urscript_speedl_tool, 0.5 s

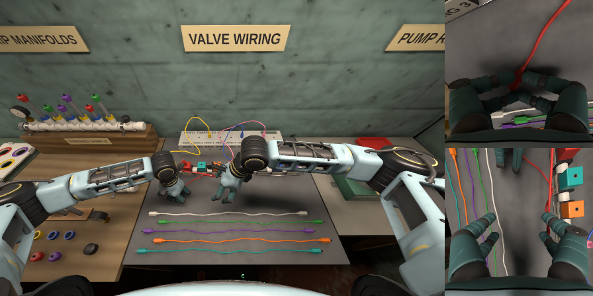R -7 487 237, -38 93 4, 12 0 99, 72, tips 19 -44 131, 19 44 131, -19 45 131, -19 -44 131. L -194 592 244, -7 100 -4, 95 6 -30, 7, tips 19 11 107, 19 -12 107, -19 -5 110, -19 5 110. Base. Head 0 49. Camera 589, 0 76 65, 100 0 0

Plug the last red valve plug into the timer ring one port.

speedl(in_tool([0.065, -0.006, 0.016, 0.05, -0.10, -0.17]), a=5) # right
rq_move(92) # right
set_thumb([0.000, 0.000, 0.000]) # right
set_index([0.000, 0.000, 0.000]) # right
set_middle([0.000, -0.004, 0.001]) # right
set_ring([0.000, 0.000, 0.000]) # right
speedl(in_tool([-0.004, -0.003, -0.001, 0.00, 0.00, 0.00]), a=5) # left
rq_move(248) # left
set_thumb([0.000, 0.000, 0.000]) # left
set_index([0.000, 0.000, 0.000]) # left
set_middle([0.000, 0.000, 0.000]) # left
set_ring([0.000, 0.000, 0.000]) # left
set_base([-0.002, 0.001, 0.005])
set_head([0.00, 0.00])
